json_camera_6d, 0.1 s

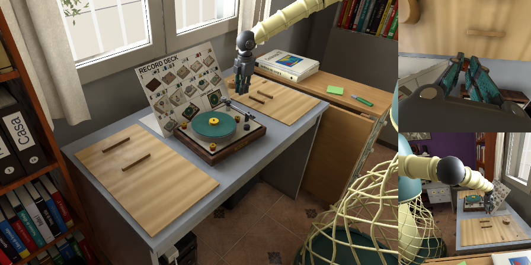R 202 -203 1334, 1 79 61, 53 51 -67, 15. Base. Camera 734, -1 -79 -61
{"arm": {"position": [0.202, -0.203, 1.334], "rotation": [0.847, -0.329, 0.416, 0.531, 0.515, -0.673], "gripper": 0.015}, "base": [0.000, 0.000, 0.000]}

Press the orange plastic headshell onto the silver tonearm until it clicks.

{"arm": {"position": [0.204, -0.193, 1.309], "rotation": [0.920, -0.245, 0.306, 0.392, 0.560, -0.730], "gripper": 0.000}, "base": [0.000, 0.000, 0.000]}
